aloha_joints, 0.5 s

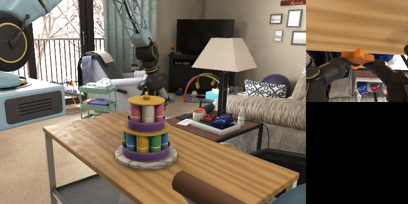R joints -12 48 -6 99 -5 17 -66, 827 81 125, 30 -6 -95, 18 98 0, 15, tips 0 -21 175, 30 95 176, 0 18 177, -30 95 176. Torso joints 555. Camera -226 -736 473, 75 61 -24, 64 -77 1
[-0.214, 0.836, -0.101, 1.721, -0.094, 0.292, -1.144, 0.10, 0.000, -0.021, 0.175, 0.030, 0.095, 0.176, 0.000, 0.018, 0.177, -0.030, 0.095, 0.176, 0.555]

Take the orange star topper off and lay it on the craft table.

[-0.248, 0.962, -0.134, 1.702, -0.104, 0.160, -1.100, 0.00, 0.000, -0.014, 0.173, 0.030, 0.096, 0.176, 0.000, 0.008, 0.174, -0.030, 0.096, 0.176, 0.555]
